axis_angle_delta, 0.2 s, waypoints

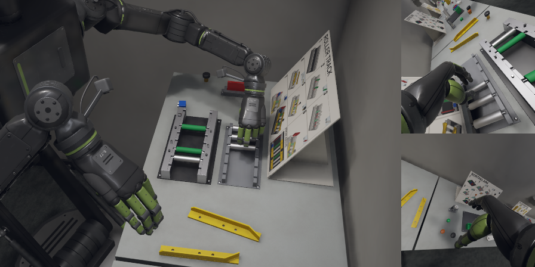R 487 -229 373, 0 0 -100, 100 0 0, 96, tips 15 -12 123, 21 106 124, 4 106 125, -13 107 122, -28 104 102. L 491 322 58, -1 0 -100, -33 94 0, 21, tips 15 -29 124, 24 -65 125, 6 -65 125, -10 -40 66, -21 -39 60. Base. Camera 807 -580 991, -33 64 -70, 88 47 1

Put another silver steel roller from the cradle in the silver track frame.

right position: 0.0 0.0 0.0
left position: -0.1 0.0 -0.5; gripper: 2.3; thumb: 0.0 0.2 0.0; index: 0.0 -0.2 0.0; middle: 0.0 -0.1 0.0; ring: 0.0 0.0 0.0; little: 0.0 0.0 -0.1
base: 0.0 0.0 0.0
